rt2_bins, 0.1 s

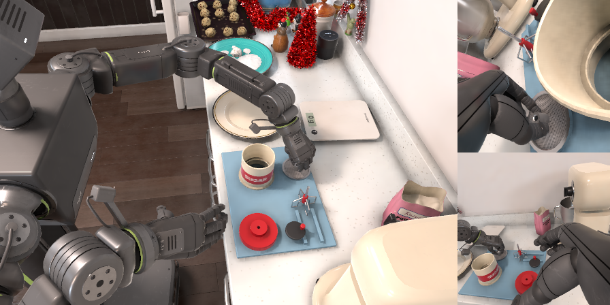R 381 -174 284, 6 76 -65, 100 -5 4, 81, tips 13 -10 103, 18 89 104, 3 90 105, -11 90 102, -24 88 86. L 634 116 28, 18 13 -97, -48 88 3, 5, tips 13 -26 105, 13 -50 106, 5 -37 62, -8 -33 55, -18 -33 50. Base. Camera 439 -471 784, 1 64 -77, 100 -1 0

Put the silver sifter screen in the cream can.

0 128 128 128 128 128 128 0 128 128 128 128 128 128 128 128 128 128 128 128 128 128 128 128 128 129 128 128 128 255 128 125 127 129 130 128 128 128 126 128 128 127 128 128 127 128 128 128
